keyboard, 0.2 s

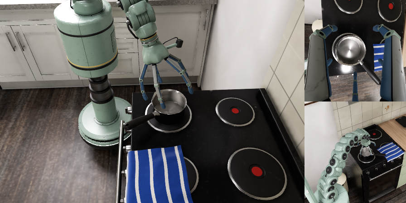R 57 645 668, 34 92 -20, -74 13 -66, 174, tips 0 -93 191, 89 -29 191, 55 76 191, -55 76 191, -89 -29 191. Camera 1698, -1 73 69, 100 1 0

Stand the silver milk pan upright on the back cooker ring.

> d1 f28 w1 x1
